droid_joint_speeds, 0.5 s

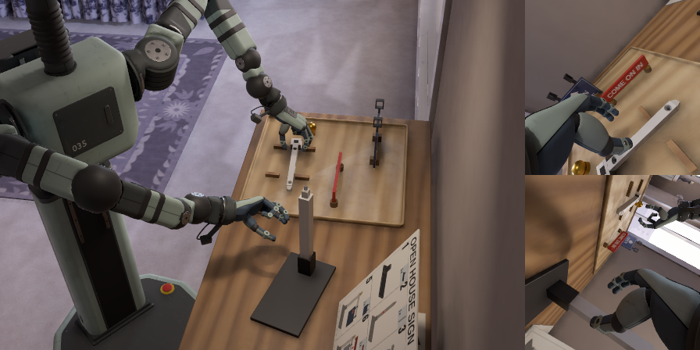R joints 91 -18 41 87 -20 40 -142, 439 253 866, 84 33 -42, -36 93 0, 52, tips 13 7 105, 20 71 105, 5 72 105, -9 34 55. L joints 61 126 66 125 4 22 -68, 208 526 829, 5 -8 -100, -76 -65 2, 40, tips 13 -13 105, 20 -65 105, 5 -66 106, -9 -33 55. Torso joints 738. Base. Camera 1237 -424 1918, -59 48 -65, 66 75 -5

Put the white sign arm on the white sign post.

[0.00, 0.00, 0.00, 0.00, 0.00, 0.00, 0.00, 0.36, 0.000, 0.000, 0.000, 0.000, 0.000, 0.000, 0.000, 0.000, 0.000, 0.000, 0.000, 0.000, 0.04, -0.08, -0.21, -0.06, -0.18, 0.15, -0.17, 0.49, 0.000, 0.000, 0.000, 0.000, 0.000, 0.000, 0.000, 0.000, 0.000, 0.000, 0.000, 0.000, 0.000, 0.000, 0.000, 0.000]
